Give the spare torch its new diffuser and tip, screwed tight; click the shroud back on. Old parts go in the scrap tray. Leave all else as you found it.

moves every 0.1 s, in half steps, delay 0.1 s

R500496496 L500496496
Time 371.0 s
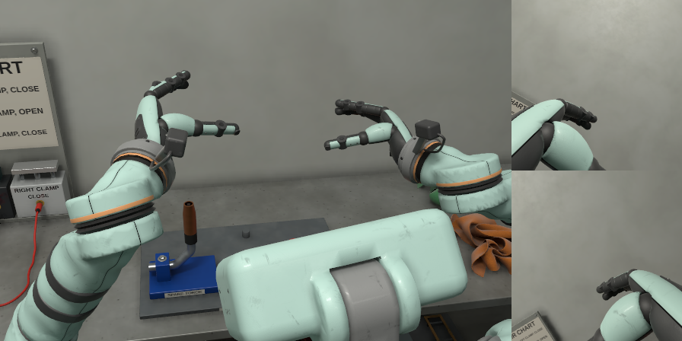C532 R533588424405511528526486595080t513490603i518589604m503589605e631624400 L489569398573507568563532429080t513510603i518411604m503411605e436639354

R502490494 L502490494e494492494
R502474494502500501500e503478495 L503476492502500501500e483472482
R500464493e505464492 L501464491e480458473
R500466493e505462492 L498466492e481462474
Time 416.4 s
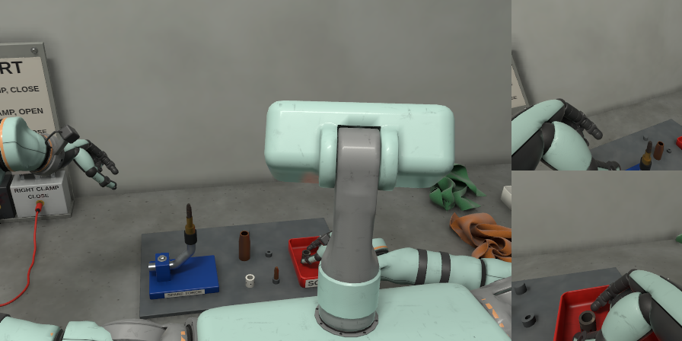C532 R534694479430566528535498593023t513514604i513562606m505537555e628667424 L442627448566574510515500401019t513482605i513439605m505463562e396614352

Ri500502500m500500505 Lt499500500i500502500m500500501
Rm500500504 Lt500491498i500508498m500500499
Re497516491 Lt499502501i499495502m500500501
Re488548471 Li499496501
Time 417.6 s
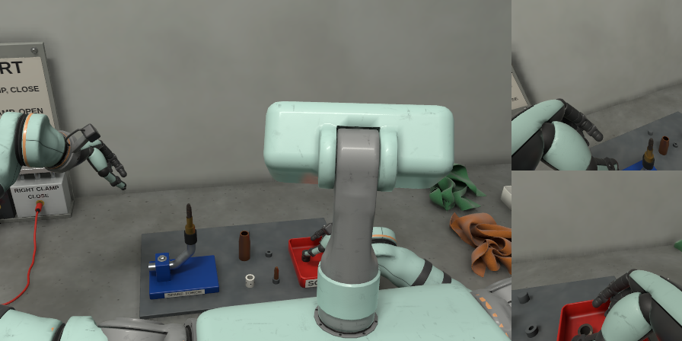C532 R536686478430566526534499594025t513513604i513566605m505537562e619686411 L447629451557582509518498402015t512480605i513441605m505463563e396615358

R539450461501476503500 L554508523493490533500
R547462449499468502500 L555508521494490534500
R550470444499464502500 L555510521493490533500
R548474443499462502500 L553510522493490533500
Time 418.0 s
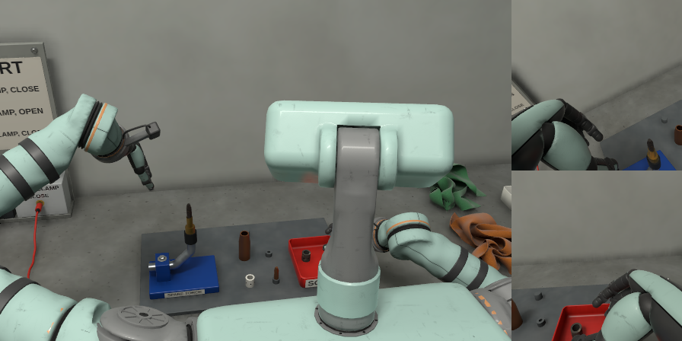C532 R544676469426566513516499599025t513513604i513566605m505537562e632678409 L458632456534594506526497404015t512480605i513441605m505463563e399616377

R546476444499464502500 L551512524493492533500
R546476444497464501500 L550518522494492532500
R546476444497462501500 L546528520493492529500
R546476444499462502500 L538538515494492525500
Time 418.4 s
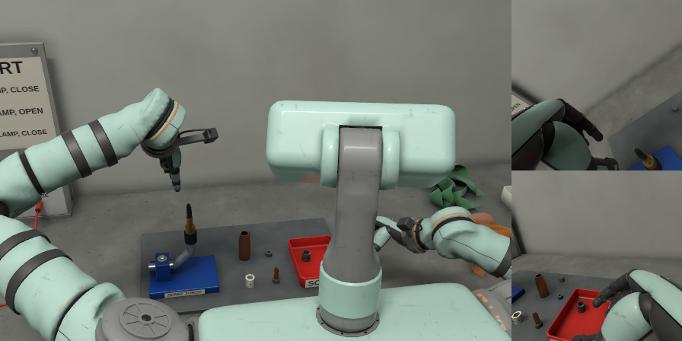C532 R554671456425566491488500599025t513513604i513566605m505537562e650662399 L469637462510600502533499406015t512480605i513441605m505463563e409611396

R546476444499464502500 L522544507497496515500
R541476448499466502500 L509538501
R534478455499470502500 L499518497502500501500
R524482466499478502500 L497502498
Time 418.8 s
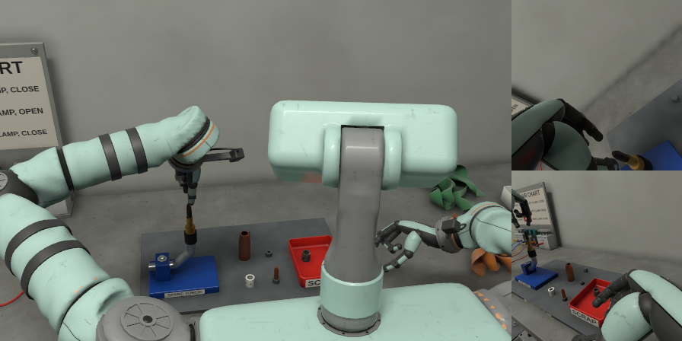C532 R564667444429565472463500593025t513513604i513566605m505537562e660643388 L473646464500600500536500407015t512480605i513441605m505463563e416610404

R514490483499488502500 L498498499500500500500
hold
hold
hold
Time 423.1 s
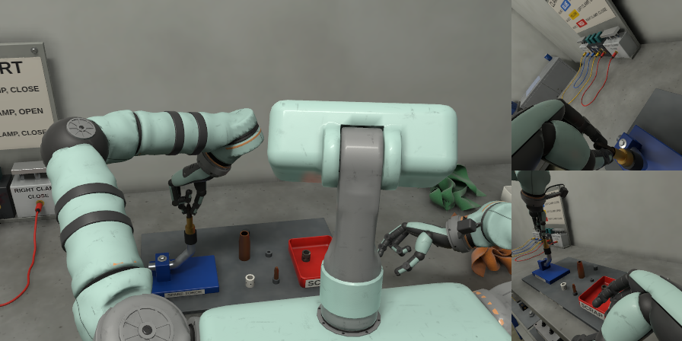C532 R567665440431564466456500590025t513513604i513566605m505537562e661643384 L473654464500600500600500506000t512469604i514452606m505463556e442595417

L499498497500394500500e543508518
L499498497500394500500t503490497i501508497m500499498e536506514
L498498496500396500500e519514512
L499498497502396501500
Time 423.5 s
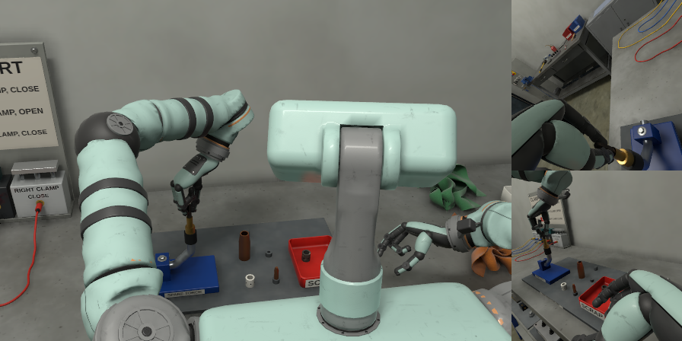C532 R566665440431564466456500590025t513513604i513566605m505537562e661643384 L473654464500600500563500578000t512469605i514452606m505463554e451595421

L498498496502396501500
L498498496501394498500
L498498496501394498500e429554488
L496500495500394500500
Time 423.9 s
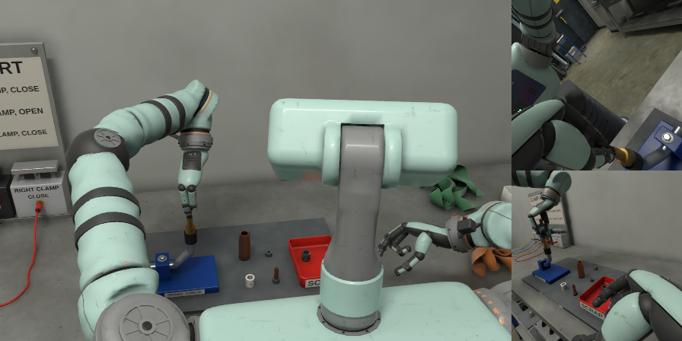C532 R566665440431564466456500590025t513513604i513566605m505537562e661643384 L473654464500600500487500599000t514469605i514452606m505462553e444604421

L498500496500394500500
L498498496501394498500e417566459
L498498496501394498500
L498500496501394498500
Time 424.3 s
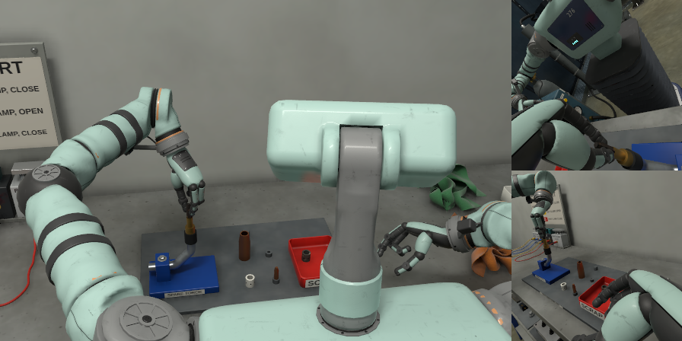C532 R566665440431564466456500590025t513513604i513566605m505537562e661643384 L473654464499600500419499558000t513469605i514452605m505462553e426617414

L499500497501394498500
L499498497503392499500
L500498496503394499500
L500498496504420498500
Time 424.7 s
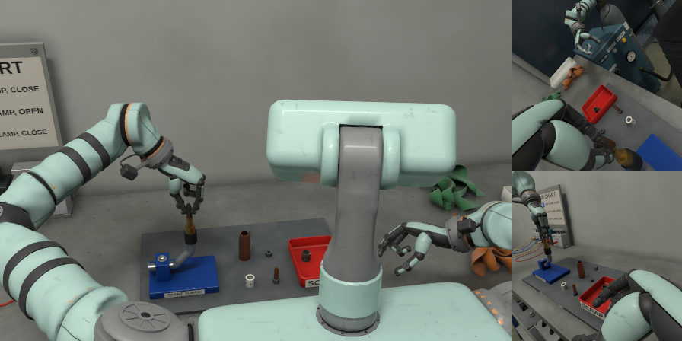C532 R566665440431564466456500590025t513513604i513566605m505537562e661643384 L473654464499600499402499479000t513469605i514452605m505462553e412624402

L500498496504462498500
hold
L501498498
hold
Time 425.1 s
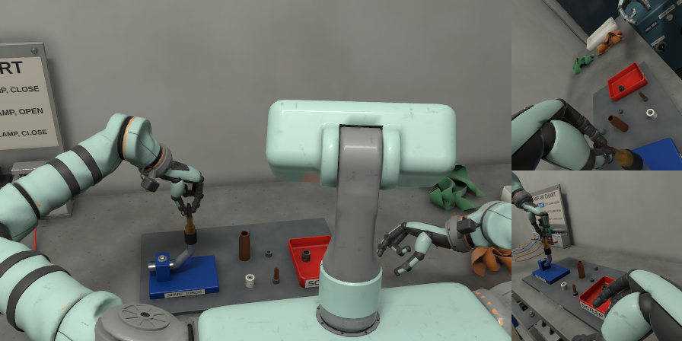C532 R566665440431564466456500590025t513513604i513566605m505537562e661643384 L473654463500600500417500445000t512469605i514452606m505462553e408624396

Lt501495499i500505499
Lt499500500i500500501
Lt500501500i500499500
Lt500501500i500498500
Lt501502500i500498499
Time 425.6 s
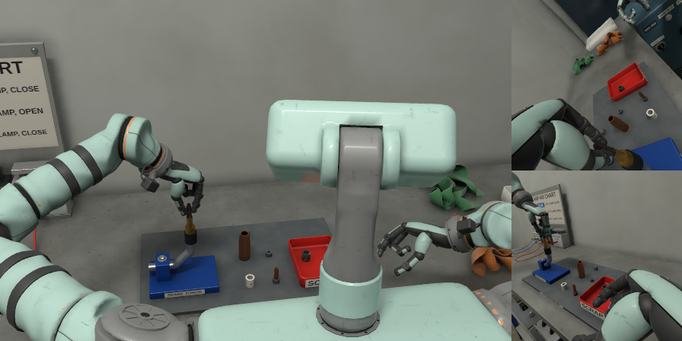C532 R566665440431564466456500590025t513513604i513566605m505537562e661643384 L473654463500600500416500445001t512470605i514451606m505462553e408624396

Lt501503499i500497499
Lt501509499i500492499m500501504
Lt500509500i499492500m500501503
Lm500501506
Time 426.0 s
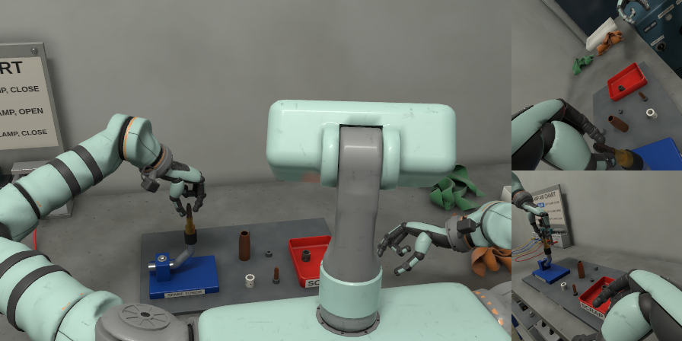C532 R566665440431564466456500590025t513513604i513566605m505537562e661643384 L473654464500600500416500445009t513476604i514446605m505463555e408624396

Lt500503500m500500505
Lm500500505
Lm500501503
L499498497500524500500m500500502
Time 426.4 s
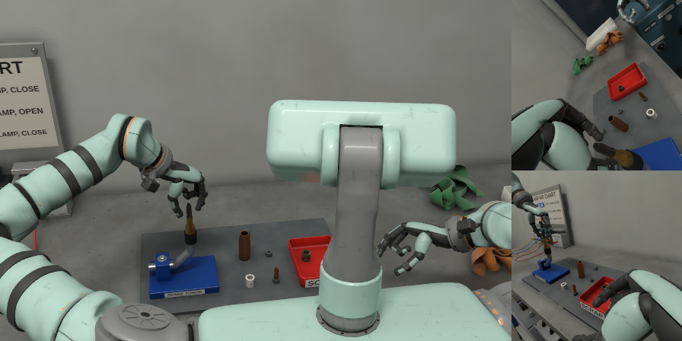C532 R566665440431564466456500590025t513513604i513566605m505537562e661643384 L473654464500600500416500445015t513480604i513441605m505464561e408624396

L499498497499566502500
L499498497499594502500
L500498500500604500500
L501498498500606500500
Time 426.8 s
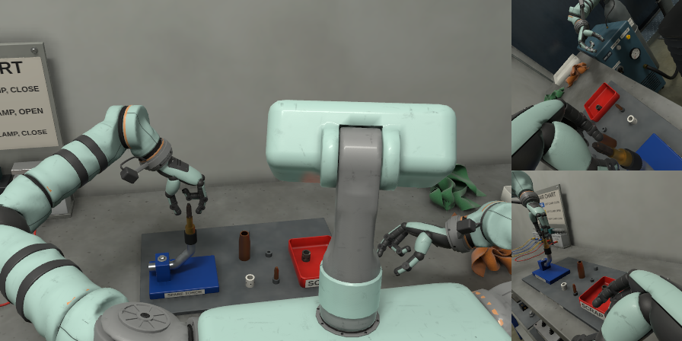C532 R566665440431564467456500590025t513513604i513566605m505537562e661643384 L472655463500600500400500496015t513480604i513441605m505464562e412624402

L502496497500604500500
L500496496499604502500
L499496497499606502500
L499496497499604502500
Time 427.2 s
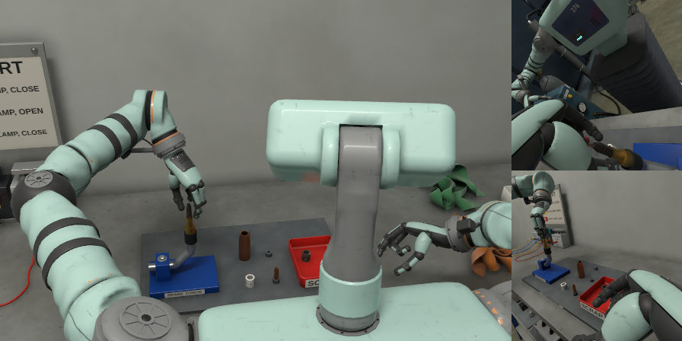C532 R566665440431564466456500590025t513513604i513566605m505537562e661643384 L473655464501600500428500569015t513480604i513441605m505464562e426617415

L502496497501604503500
L499496497501604503500
L498496496501606503500
L498496496501606503500
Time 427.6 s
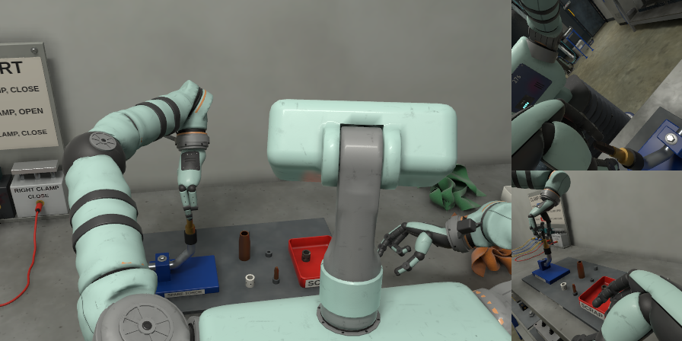C532 R567665440431564466456500590025t513513604i513566605m505537562e661643384 L473655464501600500500500600015t513480604i513441605m505464562e444604422

L496496495501604503500
L495496497501604503500
L497498498502606501500
L498498496502606501500
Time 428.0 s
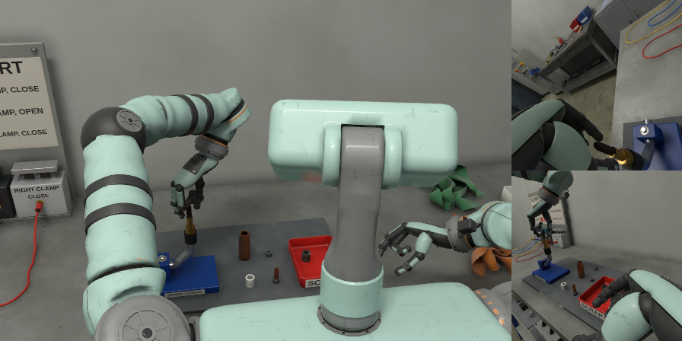C532 R567665440431564466456500590025t513513604i513566605m505537562e661643384 L473654464500600499565500576015t513480604i513441605m505464562e453593420

L498496496502604501500e471478479
L498496496500602500500
L498496499500602500500
L498496499500602500500
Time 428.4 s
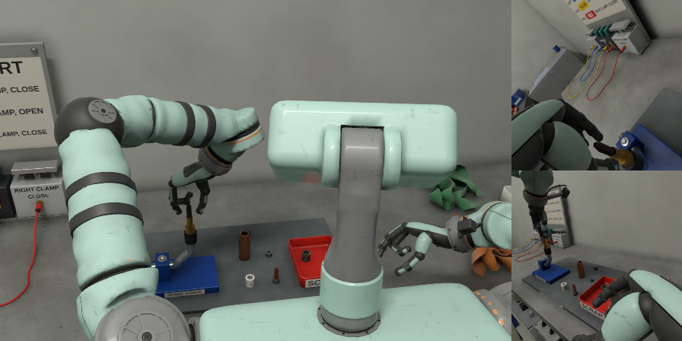C532 R566665440431564466456500590025t513513604i513566605m505537562e661643384 L473654464500600500600500495015t513480604i513441605m505464562e447587415

L498498496501604498500
L498498496499602497500
L498498496498602499500
L497498498501604498500
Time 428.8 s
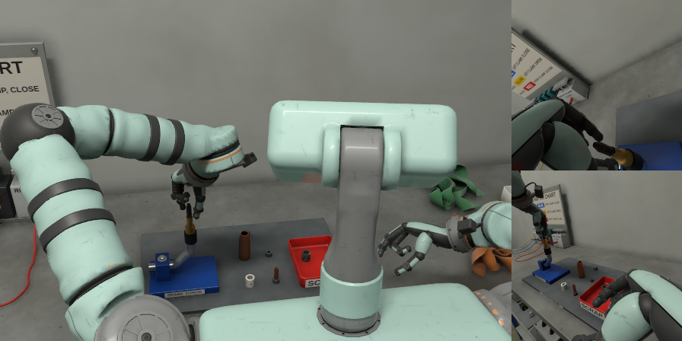C532 R566665440431564466456500590025t513513604i513566605m505537562e661643384 L473654464499600499566500425015t513480604i513441605m505464562e433585406

L497498498499602497500
L497496498499578497500
L496498500501536498500
hold
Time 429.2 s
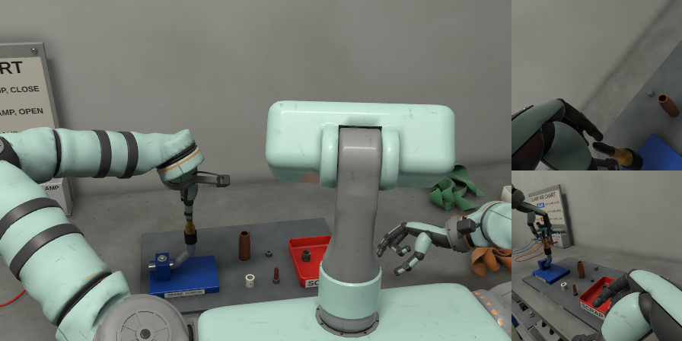C532 R566665440431564466456500590025t513513604i513566605m505537562e661643384 L473654463499600500506500400015t513480604i513441605m505464562e418591396

hold
hold
Lt500495500i500505500
L497496498
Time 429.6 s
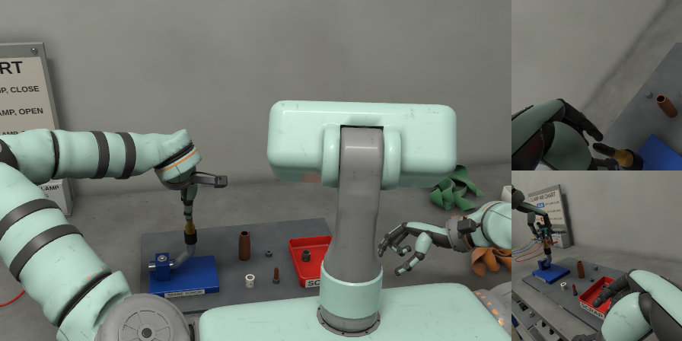C532 R567665440431564466456500590025t513513604i513566605m505537562e661643384 L473654464499600500505500400015t513480604i513441605m505464562e417591395

Li500506500
Lt500496500i500506500
Lt500496500i501506500
Lt500496500i501506500
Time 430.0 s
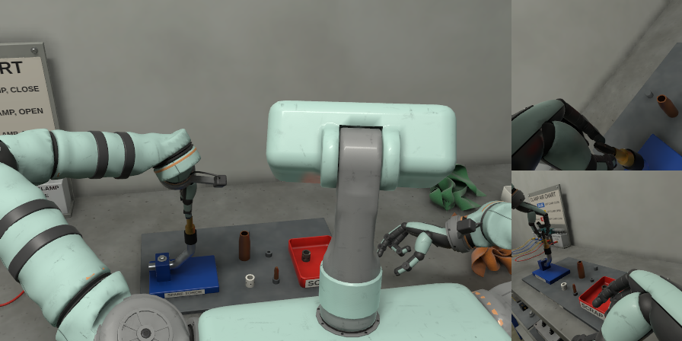C532 R566665440431564466456500590025t513513604i513566605m505537562e661643384 L473654464500600500505500400007t513475604i513447606m505464562e417591395

Lt500496500i501506500
Lt500496500i500504500
Lt500496500i500501499
Lt500498499i501506498
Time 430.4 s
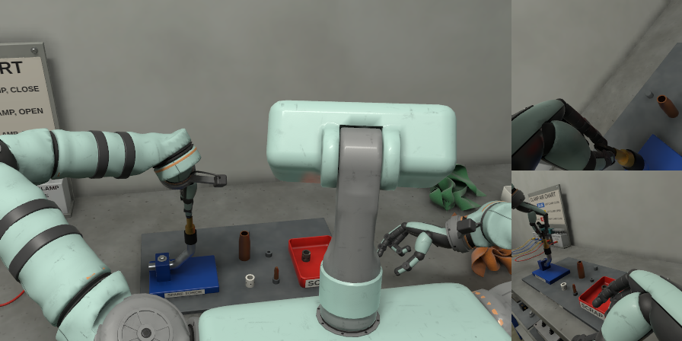C532 R566665440431564466456500590025t513513604i513566605m505537562e661643384 L473654464500600500505500400001t513471605i513452606m505464562e417591395

Lt501494498i502510497m500500498
Lt501492497i502512496m500500497
L499498497500476500500
L500498496500434500500m500500497
L500496496500406500500
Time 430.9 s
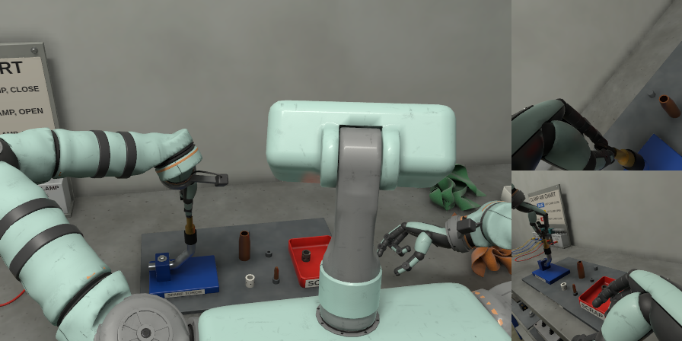C532 R566665440431564466456500590025t513513604i513566605m505537562e661643384 L473654464500600500513500401000t513470604i514453606m505464559e418591396

L501496498500396500500i502511496m500500497
L501496498502394501500
L500496496501394503500
L499498497501394503500t502491497m500500498
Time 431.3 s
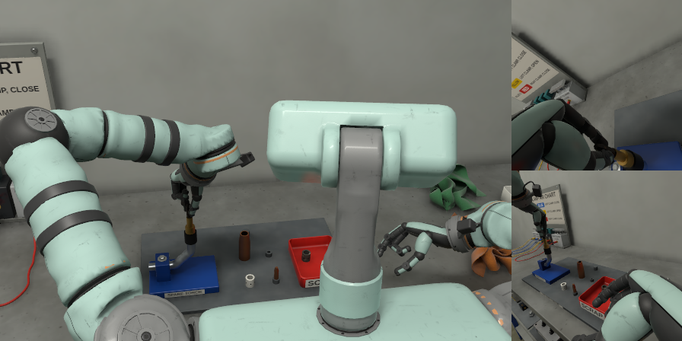C532 R566665440431564466456500590025t513513604i513566605m505537562e661643384 L473654464501600500577499437000t512471604i514454606m505463556e433586407

L501498498502394501500
L499496497500394500500
L499496497500394500500m500499498
L501498498500396500500
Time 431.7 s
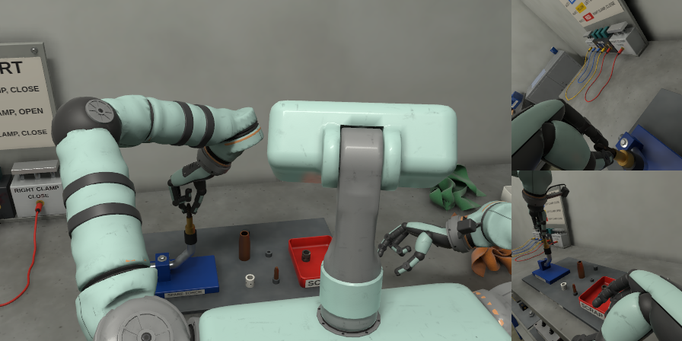C532 R566665440431564466456500590025t513513604i513566605m505537562e661643384 L472654464500600500599500513000t512470604i515454606m505463555e447587415

L501498498500396500500
L499498497500396500500t504492498
L499498497500394500500
L498498499500394500500e475548513
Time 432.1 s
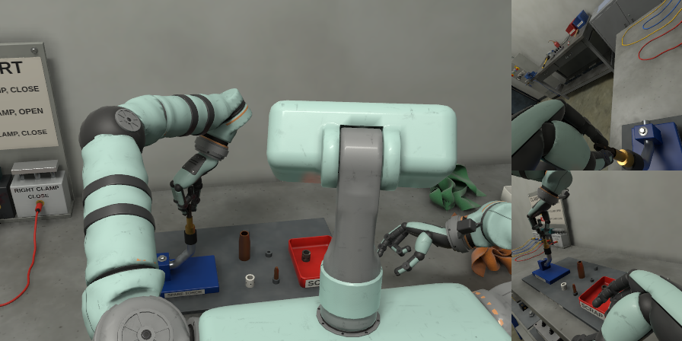C532 R566665440431564467456500590025t513513604i513566605m505537562e661643384 L473654463500600500560500580000t512470604i515453606m505462553e453594420

L498498499500394500500
L498498499500396500500
L498500499500396500500
L497500498501394498500
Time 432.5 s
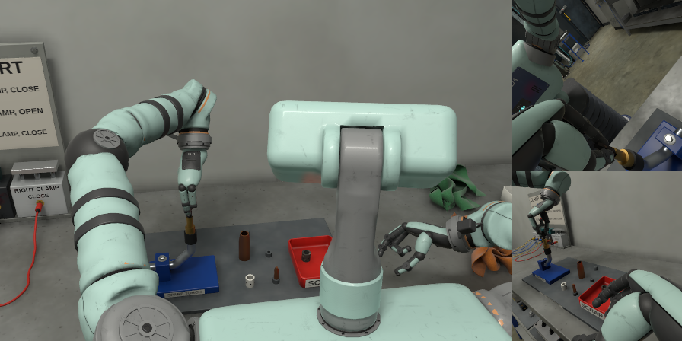C532 R566665440431564467456500590025t513513604i513566605m505537562e661643384 L473654464500600500484500599000t513470604i515453606m505462553e444604421

L497500498501394498500e415570466
L497498498501394498500
L497498498501392498500
L497500498499392497500
